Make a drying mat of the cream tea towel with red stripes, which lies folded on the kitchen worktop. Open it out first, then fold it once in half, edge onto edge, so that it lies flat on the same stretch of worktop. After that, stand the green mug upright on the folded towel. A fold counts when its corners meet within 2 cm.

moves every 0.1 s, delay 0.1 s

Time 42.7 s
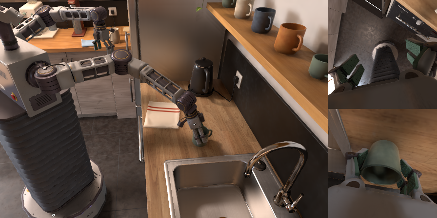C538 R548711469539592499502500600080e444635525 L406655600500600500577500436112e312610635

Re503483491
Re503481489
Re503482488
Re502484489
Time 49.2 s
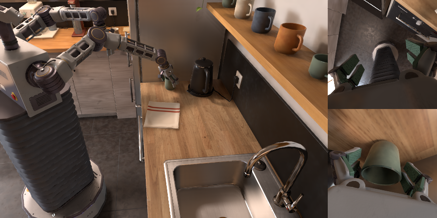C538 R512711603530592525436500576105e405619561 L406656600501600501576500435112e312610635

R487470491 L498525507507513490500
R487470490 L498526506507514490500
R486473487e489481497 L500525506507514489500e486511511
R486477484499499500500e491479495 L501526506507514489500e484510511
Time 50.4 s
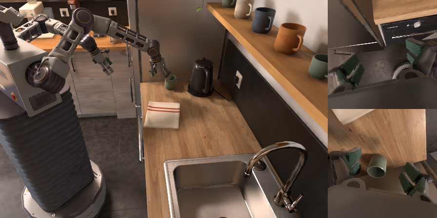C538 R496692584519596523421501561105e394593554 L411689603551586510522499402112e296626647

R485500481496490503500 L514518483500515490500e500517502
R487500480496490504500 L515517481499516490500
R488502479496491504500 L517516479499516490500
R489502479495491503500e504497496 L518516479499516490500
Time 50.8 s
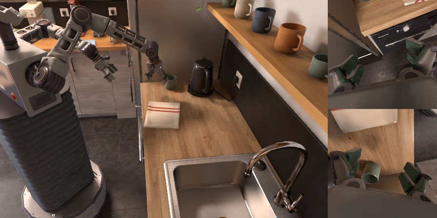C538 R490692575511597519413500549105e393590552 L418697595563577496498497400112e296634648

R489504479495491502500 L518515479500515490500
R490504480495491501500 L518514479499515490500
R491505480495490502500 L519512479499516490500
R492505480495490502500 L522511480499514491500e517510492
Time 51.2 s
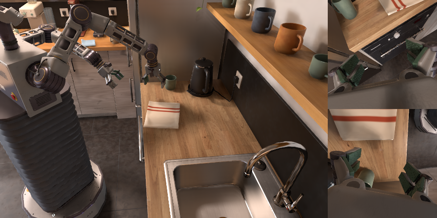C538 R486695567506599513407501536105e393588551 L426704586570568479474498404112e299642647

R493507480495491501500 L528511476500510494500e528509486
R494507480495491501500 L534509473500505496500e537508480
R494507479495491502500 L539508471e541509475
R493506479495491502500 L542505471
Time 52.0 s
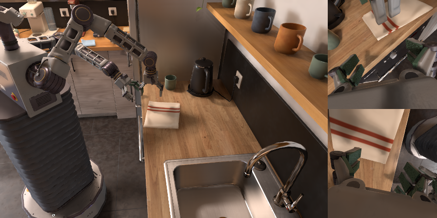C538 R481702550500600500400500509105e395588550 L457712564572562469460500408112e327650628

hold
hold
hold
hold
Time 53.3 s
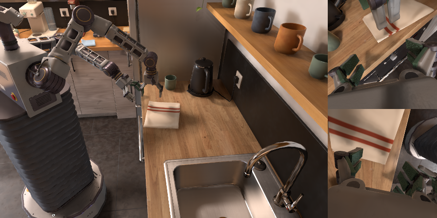C538 R481703551498600500400498509092e397590550 L457711564572562470461500408112e329650627

R502518519501500508500e524520501
R500516512e519516500
R499513504500500501500
R497507500
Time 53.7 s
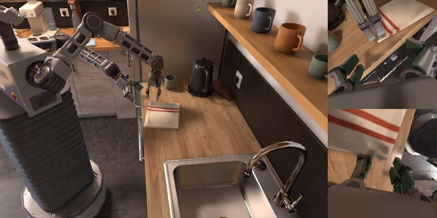C538 R483712559486599501401486509052e406597551 L458711564572562470461500408112e329650626

R498500500
hold
hold
hold
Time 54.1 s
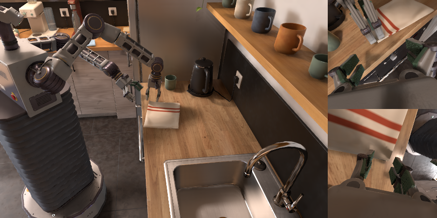C538 R482714559486599501401486508052e407599551 L457711564572562470461500408112e329650627

R499500500
R499504501
R500508502
R500509501
R499508500
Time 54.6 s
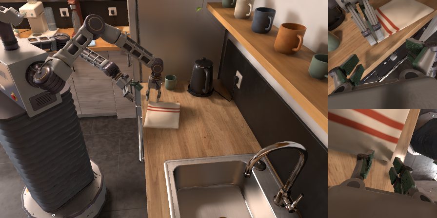C538 R483716560486599501401486509052e408600552 L457711564572562470461500408112e329650626

R498504500
R497502499
R497501499
hold
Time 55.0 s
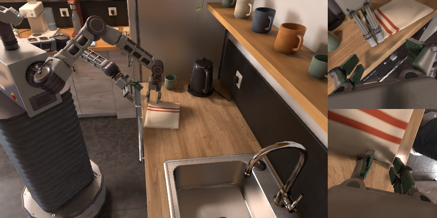C538 R483719560487599501401487509052e408602552 L457711563572562470461500408112e329650626

R498500500
hold
hold
R497500499501500501480
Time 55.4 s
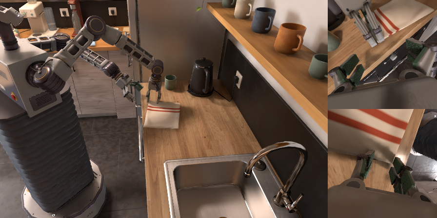C538 R483719560487599501401487509052e408602552 L457711564572562470461500408112e329650626

hold
hold
hold
R498500500
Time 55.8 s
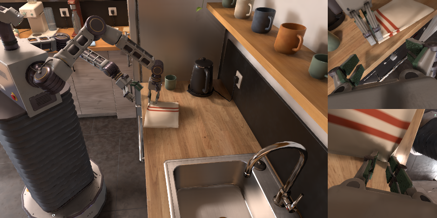C538 R483719560487599501401487508032e408601552 L457711564572562470461500408112e329650626

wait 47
R498499500500500500490
R498500500500500500490
R498500499500500500490
R497499499500500500490
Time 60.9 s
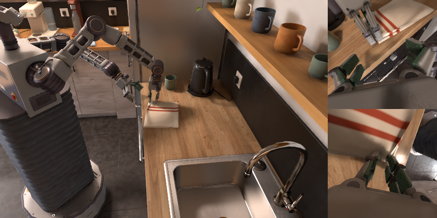C538 R483719560487599501401487509022e408602552 L457711564572562470461500408112e329650626

R497500499500500500490
R498499500500500500493
R499499500500500500494
hold
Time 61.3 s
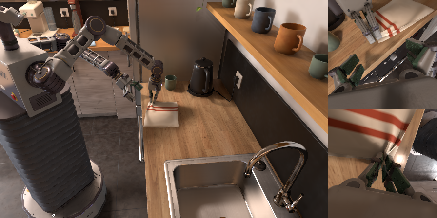C538 R483719560487599501401487509006e408602552 L457711564572562470461500408112e329650626

hold
R498500500
R498500500500500500490
hold
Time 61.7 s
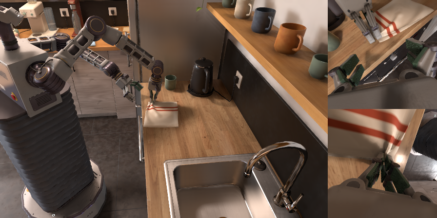C538 R483719560487599501401487509005e408602552 L457711564572562470461500408112e329650626

hold
hold
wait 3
R501490497e500504502
R504482494e497504504
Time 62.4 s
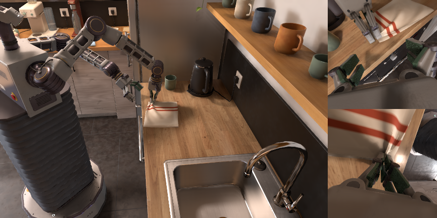C538 R483719560486599501401486509005e408602552 L457711564572562470461500408112e329650626

R505478493e498501502
R505477493
R506476493
R505478494
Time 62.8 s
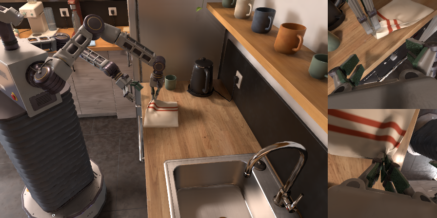C538 R486710557486599501401486509004e406601552 L457711564572562470461500408112e329650627

R503486496
hold
hold
hold
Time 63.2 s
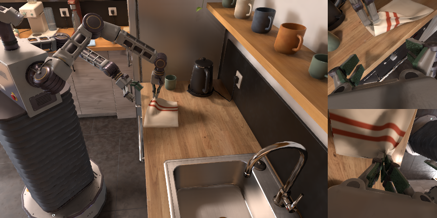C538 R488706556486599501401486509004e406599551 L457711564572562470461500408112e329650627

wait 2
R498498500
R497497501
hold
R498498500
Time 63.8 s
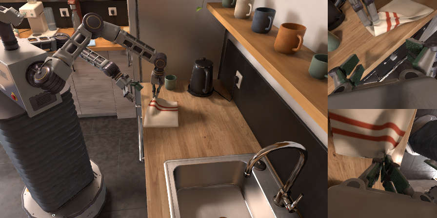C538 R487706556486599501401486509004e406598551 L457711564572562470461500408112e329650627

hold
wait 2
R492505503500498498500
R486512506500496497500
R484515507500496496500
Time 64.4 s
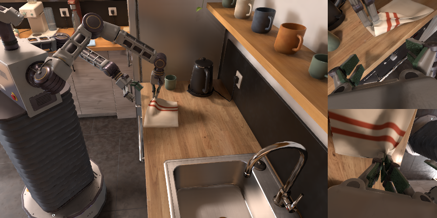C538 R486707556487599501401487508004e405599552 L457711564572562470461500408112e329650627

R485515507500497495500
R486514506500497496500
R487512504500497497500
R489511502
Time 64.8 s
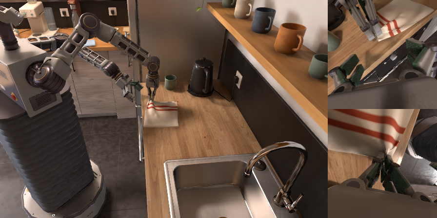C538 R480714559493600500400493502004e399600556 L457711564572562470461500408112e329650627

R492510501500499499500e502504501
R495505500
hold
hold
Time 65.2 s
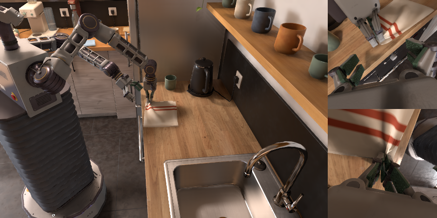C538 R477719560495600500400495501004e398600556 L457711564572562470461500408112e329650626

hold
R498498500500500500531
hold
hold
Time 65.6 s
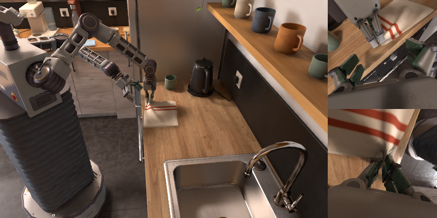C538 R477719560495600500400495501017e398600556 L457711564572562470461500408112e329650626

hold
hold
R499496499
R499493499
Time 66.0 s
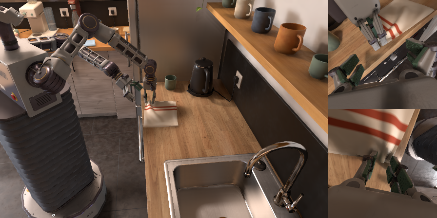C538 R477719560495600500400495501036e398600556 L457711564572562470461500408112e329650626

R499487500
R499483500
R498481500
R498482499
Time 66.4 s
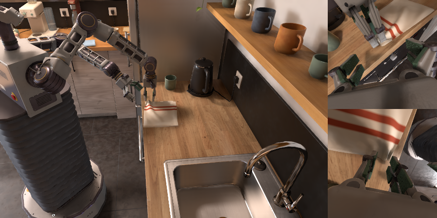C538 R477713560495600500400495501036e397598556 L457711564572562470461500408112e329650626

R499488500
hold
hold
hold
